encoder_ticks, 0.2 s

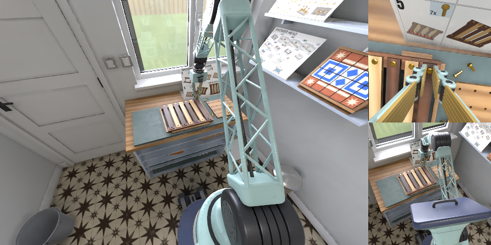R joints 14 51 84 0 45 -14, 903 -215 86, 0 0 -100, 0 -100 0, 14. Torso joints 160. Camera 55 185 749, 64 -21 -74, -32 -95 0
2205,2627,3000,2047,2565,1892,14,160

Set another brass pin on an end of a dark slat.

2205,2628,3000,2046,2565,1892,25,160
